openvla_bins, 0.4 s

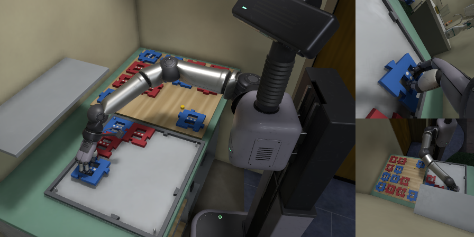R -310 174 979, -11 69 71, -38 63 -68, 11, tips 11 27 104, 19 51 105, 5 51 105, -8 34 49. Base. Camera 1655, 0 -73 -69

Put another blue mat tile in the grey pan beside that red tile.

118 113 142 130 129 129 0 128 128 128 128 128 128 128 128 128 128 129 127 128 128 128
